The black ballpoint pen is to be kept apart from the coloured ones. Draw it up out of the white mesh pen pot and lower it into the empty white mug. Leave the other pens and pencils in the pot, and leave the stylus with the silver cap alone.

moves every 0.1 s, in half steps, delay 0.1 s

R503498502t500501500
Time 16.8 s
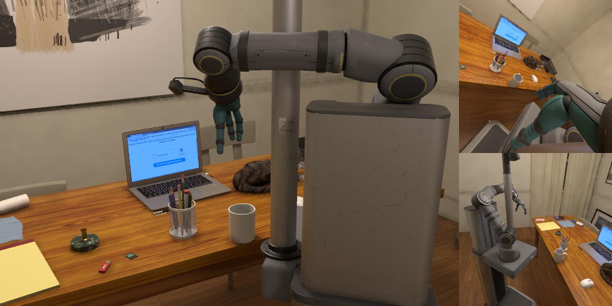C516 R503559477500600500530500595081t513490603i518589604m503589605e575519444

R503494495498496499500t500506501i500494501m500494500
R500486484496490500500t500511501i500489501m500488500
R500476468493482501500t500515501i500488501m500488500
R501464450489472499500t500513500i500489500m500488500
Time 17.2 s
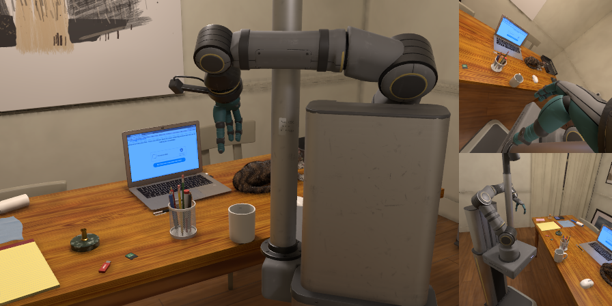C516 R502558476500600499527501596070t513498605i518580606m503581605e575519445

R502450430487464499500t500511500i500489500m500488500
R503440412484456500500t500512500i500489500m500488500
R510430400484452505500t500513500i500489500m500488500
R518424393482452508500t500511500i500489500m500489500
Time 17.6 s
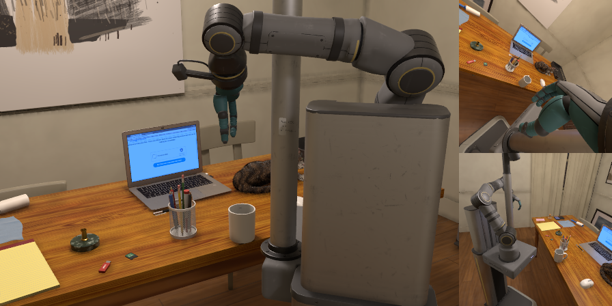C516 R502549462501600491505509599038t513515605i518565606m503565605e580517448

R533418392482454515500t500507499i500495499m500497499
R545414395482458520500t500499500i500497500m500498500
R562408402483466530500t500500499i500498500m500499500
R576406410485474535500t501511497i500491498m500495499
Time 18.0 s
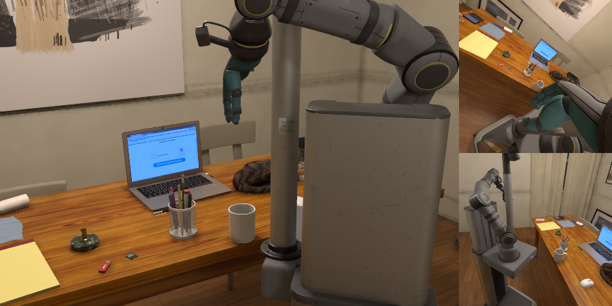C516 R506537447496598483482516597028t513520604i518559605m503560605e585517449

R592408426485484542500t500502500i500498500m500498500
R602414445486494545500t500505499i500496499m500498499
R611424466487502548500t501511497i500493498m500495499
R615436482487508548500t500497501i500502500m500500501e599550507
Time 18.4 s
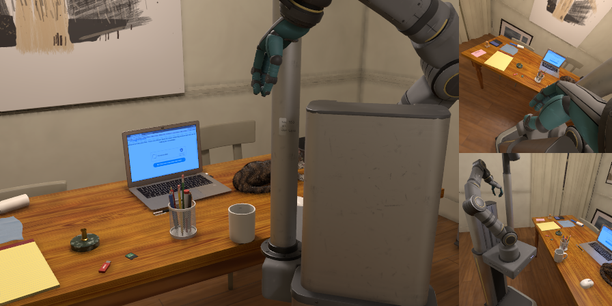C516 R519523435475594475470517594018t513525603i518554605m503557604e597520450

R614452502487510543500i500505501m500501501
R610468525486512538500
R602486551485512531500
R597500573485512523500
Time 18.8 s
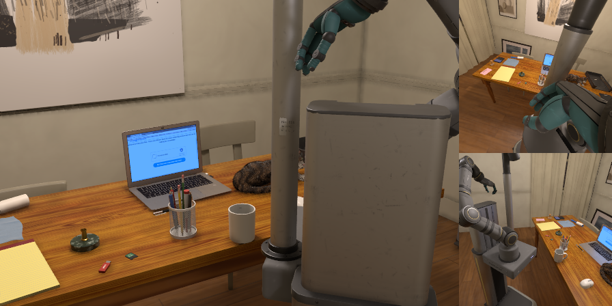C516 R538515435451582470471518594022t513522604i518557605m503557605e617531452

R586514596484514516500
R573526619482516508500e566560542
R550536636481520501500e553550544
R527544644478522494500
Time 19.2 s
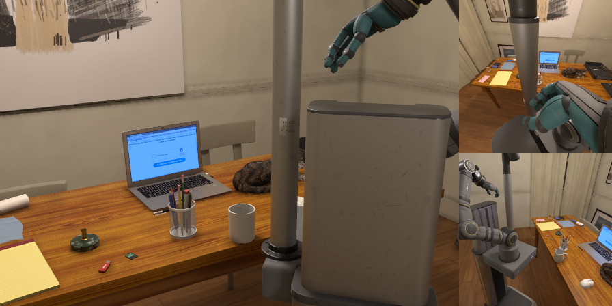C516 R550518451442574466477525594023t513522604i518557605m503557605e629541458

R504550644478524490500
R486554644477526485500
R469558641479526479500e494478515
R457560639481526476500e481458514
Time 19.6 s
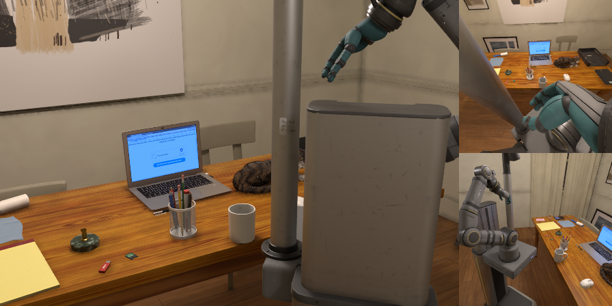C516 R551524471442573464488537592023t513522604i518557605m503557605e631544462

R446562633487524474500e469442515
R439562626492522473500e455430511
R433564620497522473500e444424510
R427566617501520473500e434420511
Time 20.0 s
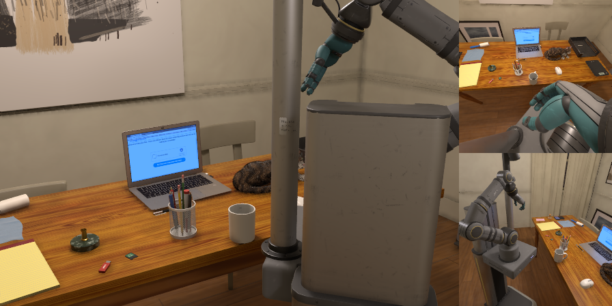C516 R541535493449578464507545589023t513522604i518557605m503557605e626533465

R425570614505520475500e426420514
R422574610508520477500e418422516
R421578605509522480500e411426519
R418580601512522484500
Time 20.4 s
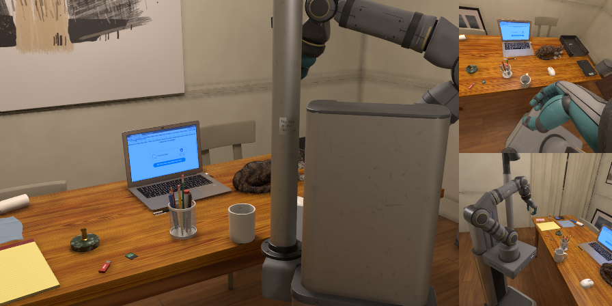C516 R531545508455584470520542588023t513522604i518557605m503557605e617524467

R417580598513522485500
R417580595513520485500
R417582595515520485500
R416582597514520487500
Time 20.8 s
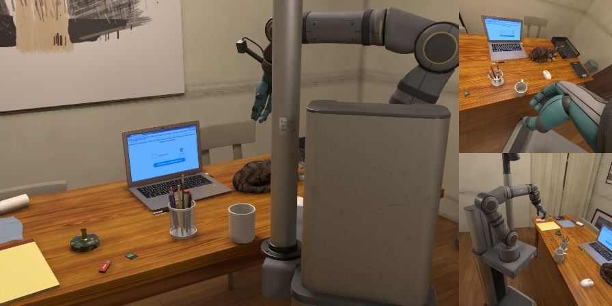C516 R518557524460589480534535587023t513522604i518557605m503557605e601513471

R415584599516520488500
R418584601516520488500
R419588599516520488500
R420590597515520490500
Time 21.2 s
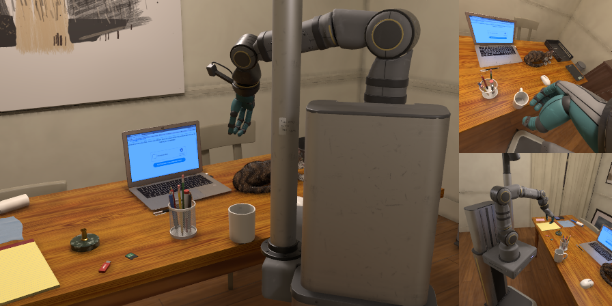C516 R504571541466594492547524585023t513522604i518557605m503557605e576507482

R420596593515520490500
R421600588517520491500
R422602582517518491500e369552566
R422602578516518493500
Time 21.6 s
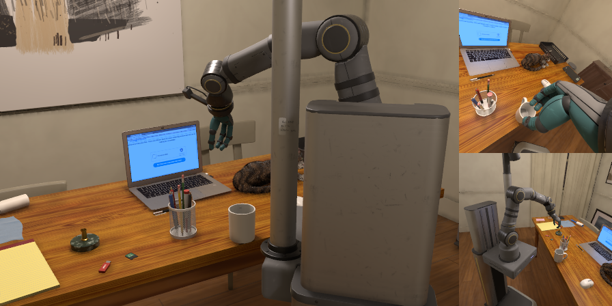C516 R493584554471596501556516581023t513522604i518557605m503557605e561510492

R428598572514516492500
R435594567513514493500
R448588556510510494500
R461580545508508498500
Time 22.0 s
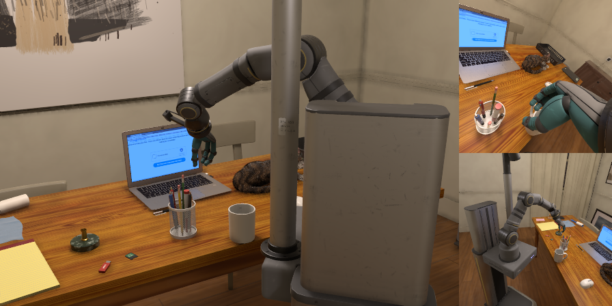C516 R481601566476597511564507577023t513522604i518557605m503557605e539523502

R475566532
R486550522
R493532512
hold
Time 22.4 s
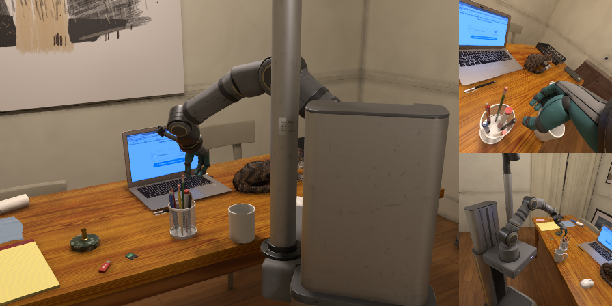C516 R477610571477597513565505575023t513522604i518557605m503557605e533530506

hold
hold
R502500501
hold
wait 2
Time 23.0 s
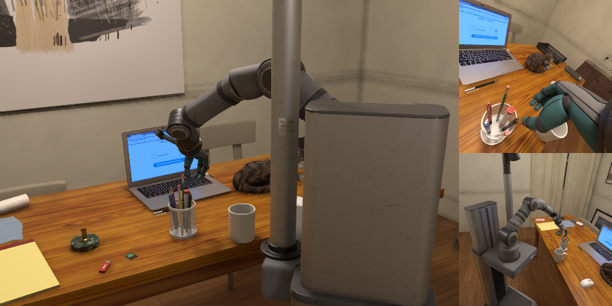C516 R477611571477596513565505576023t513522604i518557605m503557605e532530506

R503498502
hold
hold
R503498502
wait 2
R500510500
R496524500
R491540500
R488548500
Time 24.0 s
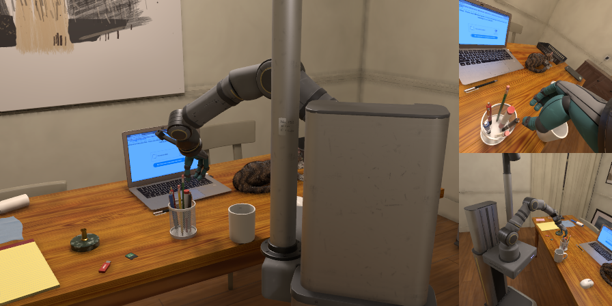C516 R476613571477596513565505576023t513522604i518557605m503557605e531532506

R490552501
R491550504
R493544505
R495538504
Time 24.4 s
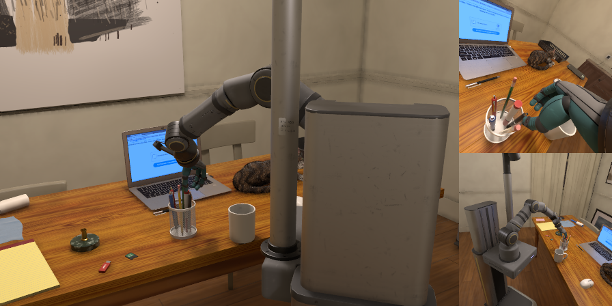C516 R475621571477596513565505576023t513522604i518557605m503557605e528537508

R498530503
R499522502
R501514503500500500500
hold
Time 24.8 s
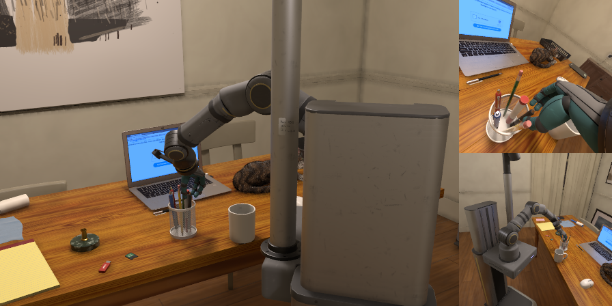C516 R474626572477596513565505576023t513522604i518557605m503557605e526540508

hold
hold
hold
Rt500506500i500496500m500495500
hold
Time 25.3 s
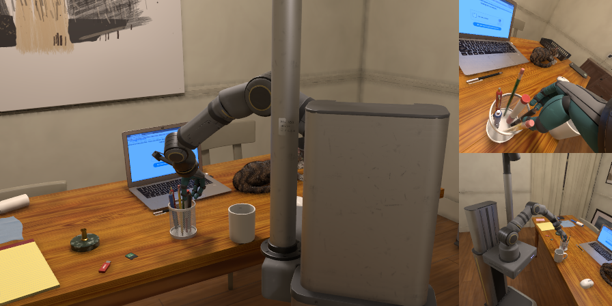C516 R474626572477596513565505575021t513522604i518557605m503556605e526540509

Ri500496500m500495500
Rt500504500i500496500m500495500
Rt500504500i500496500m500495500
Rt500504500i500496500m500495500
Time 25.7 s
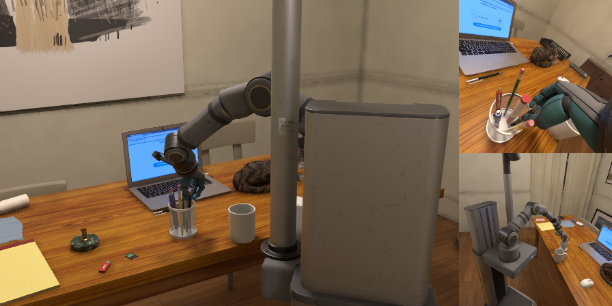C516 R474626572477596513565505575011t513528604i518552605m503550605e526540509

Rt500504500i500495500m500495500
Ri500495500m500499500
R503494499t499499500i500495500
R503486499i500495500
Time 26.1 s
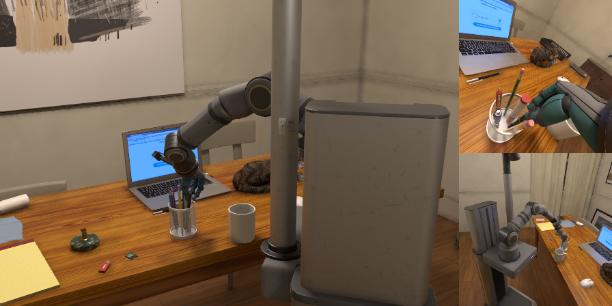C516 R474626572477596513565505575004t513530605i518547606m503548606e526540509

R503472499t500505498i500499499m500496498
R504456500t501511497i500498498m500495498
R505438498m500496499
R508422498t501508498
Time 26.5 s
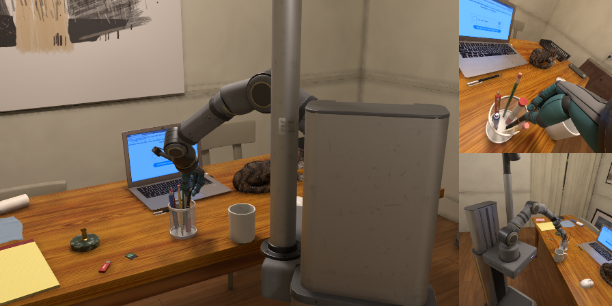C516 R474622572477596513565505576002t513532604i518545605m503547606e527538508

R511412497t500506498i499497499m501495498
R508408498
R508412498
R507420499
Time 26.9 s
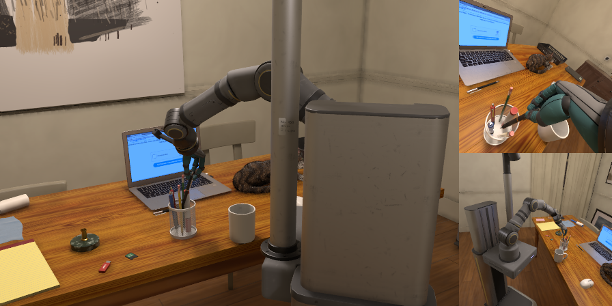C516 R475609571477596513565505576001t514532604i517545605m504547606e531532506

R507432499
R507444499t499507498
R507460499
hold
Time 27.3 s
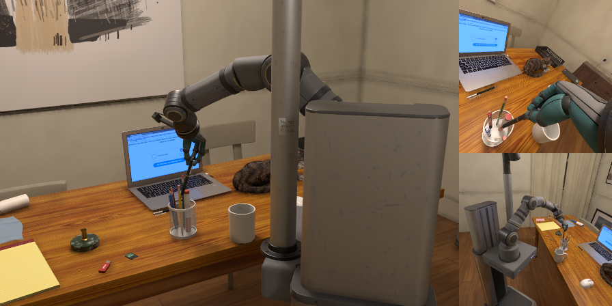C516 R476598571477596513565505576001t514532604i517545605m504547606e535527505

R504488500m500494497
hold
Rt499508497
hold
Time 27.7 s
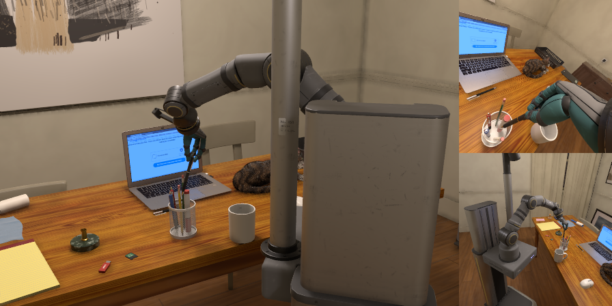C516 R476596571477596513565505576001t514532604i517545605m503547606e535527504

R504496500i500497499
R511486501
R522474501499502502500i500496499
R552466502492506507500
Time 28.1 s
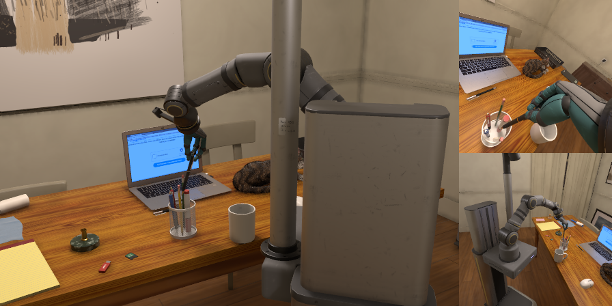C516 R476595571477596513565505576001t514533604i518545605m503547606e536526504

R584468501487512511500
R617480504480516516500
R637494501476518519500
R647510500473520519500
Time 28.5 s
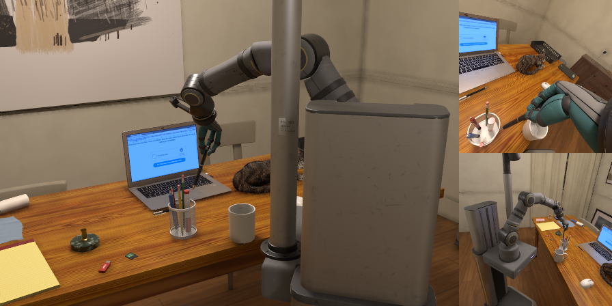C516 R492591571471595507570516570001t514533604i518544605m503547606e548517502

R648520498473520519500
R641532501473520519500
R631538504476518519500
R610542504480516516500
